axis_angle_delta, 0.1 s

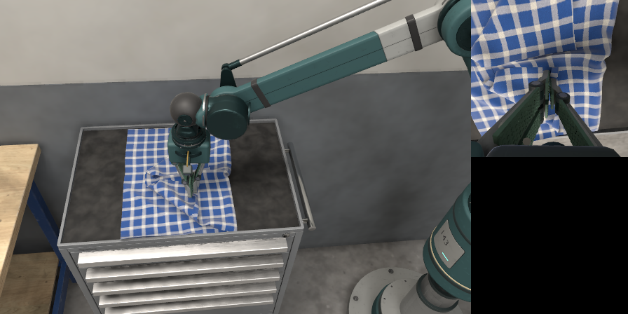R 970 -148 28, -1 0 -100, -99 12 1, 0. Camera 963 621 1014, -10 -66 -74, -99 11 4

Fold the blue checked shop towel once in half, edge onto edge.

position: 0.3 -0.1 0.0; rotation: -0.46 -0.88 0.14 0.1; gripper: 0.0
